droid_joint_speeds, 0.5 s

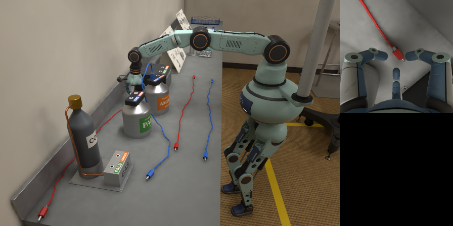R joints 14 73 35 3 62 91, 706 -166 862, 11 0 -99, -27 -96 -3, 42, tips 0 -29 133, 25 15 132, -25 14 132. Torso joints 316. Base. Camera 687 1077 1516, -13 -84 -53, -99 15 1

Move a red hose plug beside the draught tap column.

[-0.03, 0.02, -0.04, -0.10, 0.03, 0.00, 0.70, 0.000, 0.000, 0.000, 0.000, 0.000, 0.000, 0.000, 0.000, 0.000, 0.000, 0.000, 0.000, 0.000]
